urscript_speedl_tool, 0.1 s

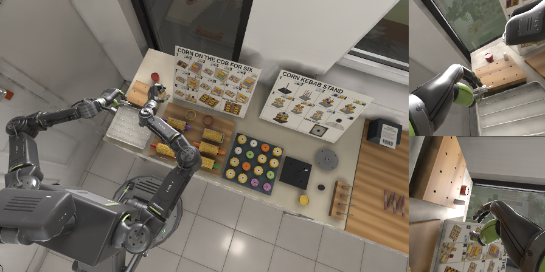R -204 1044 519, 64 59 49, -57 -7 82, 29, tips 15 26 124, 24 70 125, 6 70 125, -10 41 66, -21 39 59. L -422 1046 471, 20 98 9, -22 14 -97, 12, tips 15 -33 124, 24 -59 126, 6 -60 125, -10 -42 56, -22 -42 51. Base. Camera 1159, 0 96 26, 100 0 0

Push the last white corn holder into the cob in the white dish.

speedl(in_tool([0.019, 0.149, -0.030, -0.23, -0.44, -0.49]), a=5) # right
rq_move(185) # right
set_thumb([0.001, -0.012, 0.000]) # right
set_index([0.000, 0.000, 0.000]) # right
set_middle([0.000, -0.014, 0.000]) # right
set_ring([0.000, 0.000, 0.000]) # right
set_little([0.000, 0.000, 0.000]) # right
speedl(in_tool([-0.027, 0.046, -0.003, -0.07, 0.58, -0.37]), a=5) # left
rq_move(255) # left
set_thumb([0.000, 0.000, 0.000]) # left
set_index([0.000, 0.000, 0.000]) # left
set_middle([0.000, 0.000, 0.000]) # left
set_ring([0.000, 0.000, 0.000]) # left
set_little([0.000, 0.000, 0.000]) # left
set_base([0.000, 0.000, 0.00])
